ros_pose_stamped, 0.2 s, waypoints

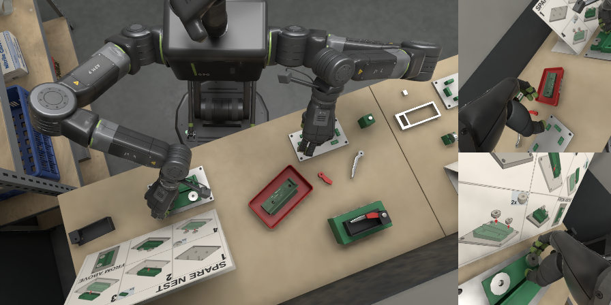R 509 -137 49, -1 0 -100, 81 -59 0, 36, tips 15 21 124, 24 72 125, 7 72 126, -10 40 66, -21 39 59. L 331 247 192, 0 0 -100, -100 8 0, 52, tips 15 -13 124, 23 -80 125, 6 -81 125, -10 -41 66, -21 -39 59. Base. Camera 574 45 1009, -23 0 -97, -1 100 0
right_pose: {position: {x: 0.5086, y: -0.1373, z: 0.0490}, orientation: {x: -0.892, y: -0.452, z: 0.002, w: 0.001}}
right_gripper: {position: 0.0360}
right_thumb: {thumb_x: 0.0146, thumb_y: 0.0213, thumb_z: 0.1245}
right_index: {index_x: 0.0240, index_y: 0.0724, index_z: 0.1254}
right_middle: {middle_x: 0.0066, middle_y: 0.0722, middle_z: 0.1256}
right_ring: {ring_x: -0.0097, ring_y: 0.0403, ring_z: 0.0659}
right_little: {little_x: -0.0213, little_y: 0.0392, little_z: 0.0592}
left_pose: {position: {x: 0.3307, y: 0.2466, z: 0.1917}, orientation: {x: 0.680, y: -0.733, z: 0.000, w: 0.001}}
left_gripper: {position: 0.0520}
left_thumb: {thumb_x: 0.0152, thumb_y: -0.0133, thumb_z: 0.1244}
left_index: {index_x: 0.0232, index_y: -0.0801, index_z: 0.1254}
left_middle: {middle_x: 0.0063, middle_y: -0.0805, middle_z: 0.1251}
left_ring: {ring_x: -0.0103, ring_y: -0.0406, ring_z: 0.0664}
left_little: {little_x: -0.0214, little_y: -0.0388, little_z: 0.0593}
base: {forward: 0.0000, left: 0.0000, turn_left: 0.000}

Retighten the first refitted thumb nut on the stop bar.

right_pose: {position: {x: 0.5086, y: -0.1374, z: 0.0488}, orientation: {x: -0.893, y: -0.450, z: 0.002, w: 0.001}}
right_gripper: {position: 0.0263}
right_thumb: {thumb_x: 0.0146, thumb_y: 0.0273, thumb_z: 0.1245}
right_index: {index_x: 0.0240, index_y: 0.0674, index_z: 0.1254}
right_middle: {middle_x: 0.0066, middle_y: 0.0662, middle_z: 0.1256}
right_ring: {ring_x: -0.0097, ring_y: 0.0402, ring_z: 0.0656}
right_little: {little_x: -0.0210, little_y: 0.0393, little_z: 0.0587}
left_pose: {position: {x: 0.3307, y: 0.2466, z: 0.1916}, orientation: {x: 0.680, y: -0.733, z: 0.000, w: 0.001}}
left_gripper: {position: 0.0516}
left_thumb: {thumb_x: 0.0152, thumb_y: -0.0127, thumb_z: 0.1244}
left_index: {index_x: 0.0233, index_y: -0.0804, index_z: 0.1254}
left_middle: {middle_x: 0.0063, middle_y: -0.0807, middle_z: 0.1256}
left_ring: {ring_x: -0.0103, ring_y: -0.0406, ring_z: 0.0665}
left_little: {little_x: -0.0212, little_y: -0.0388, little_z: 0.0593}
base: {forward: 0.0000, left: 0.0002, turn_left: 0.000}
